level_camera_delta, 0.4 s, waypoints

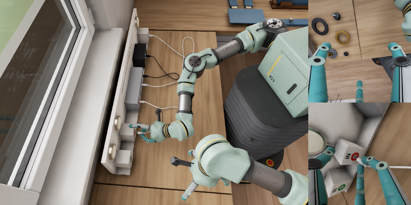R -94 916 378, -75 63 20, 61 78 -16, 50, tips 0 -73 147, 15 5 149, -7 7 148. L 121 700 134, 0 100 0, -29 0 96, 142, tips 0 82 147, 71 -41 147, -71 -41 147. Base. Camera 1690, -4 86 51, 100 4 0

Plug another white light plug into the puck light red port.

R495501500499500499485t500500500i492499497m507499497 L500500500 B500500500
